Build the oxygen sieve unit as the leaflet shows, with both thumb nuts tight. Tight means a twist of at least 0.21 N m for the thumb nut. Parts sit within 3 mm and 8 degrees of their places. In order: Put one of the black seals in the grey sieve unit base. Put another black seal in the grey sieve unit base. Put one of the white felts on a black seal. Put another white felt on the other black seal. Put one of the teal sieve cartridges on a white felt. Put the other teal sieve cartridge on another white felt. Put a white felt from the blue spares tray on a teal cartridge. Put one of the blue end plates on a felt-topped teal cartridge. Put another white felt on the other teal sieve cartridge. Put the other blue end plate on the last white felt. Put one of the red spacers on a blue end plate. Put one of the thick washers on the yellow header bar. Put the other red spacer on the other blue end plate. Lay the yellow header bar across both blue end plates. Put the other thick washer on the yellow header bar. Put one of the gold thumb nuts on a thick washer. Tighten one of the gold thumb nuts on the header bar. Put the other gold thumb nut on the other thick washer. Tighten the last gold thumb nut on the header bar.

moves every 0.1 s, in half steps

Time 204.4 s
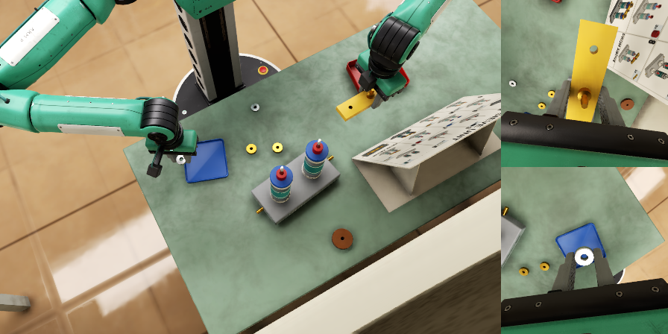C569 R442738346500600500400500508026e349676358 L558717374500600500552500414040e612674451

L451464463500496500500
L444474460500496500500
L439484457498494501500
L434490453497494499500
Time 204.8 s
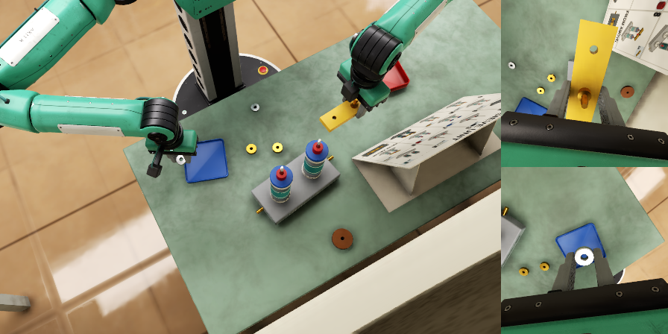C569 R442738346500600500400500508026e349676358 L546713365499600500555501416040e605671438

L436492452499494498500
L436494452500496500500
L437498453498496501500
L439502457498496501500
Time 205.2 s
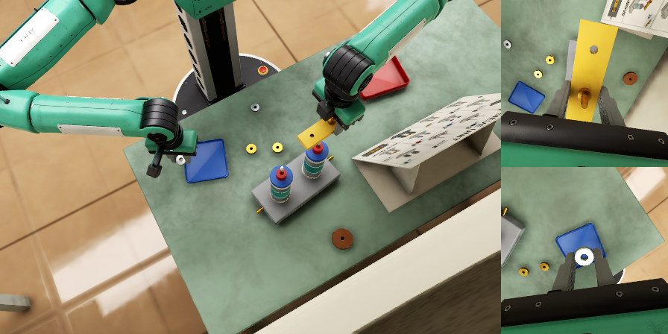C569 R442738346500600500400500508026e349676358 L532713354500600500558500418040e594670425

L442504457
L442508457500498500500
L444510460
L452512468497498499500
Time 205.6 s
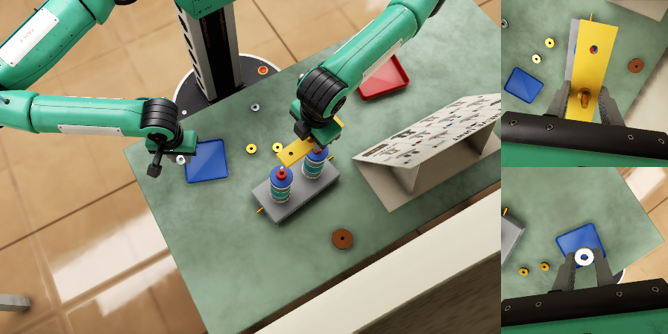C569 R441738346500600500400500508026e349676358 L520715344500600501559501419040e582670415

L468514478
L483514490
R502498503 L495512496
L497510499
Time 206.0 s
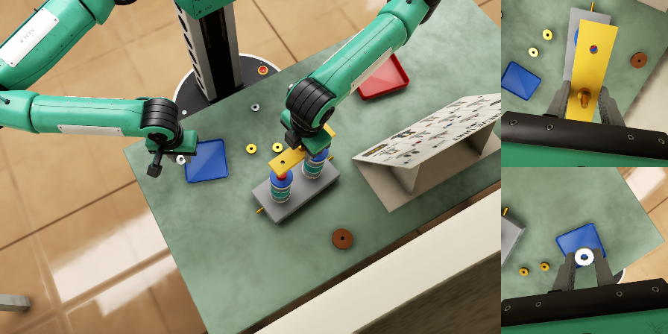C569 R442738346500600500400500508026e349676358 L516719342500600500559500419040e578672412

L498508501
L499506503
L499504503
L501502504
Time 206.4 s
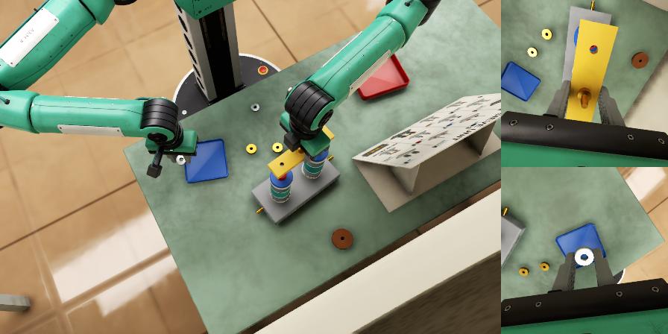C569 R442738346500600500400500508026e349676358 L516720341500600500559500419040e578673412

L501502502
L501502502
hold
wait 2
L501498504
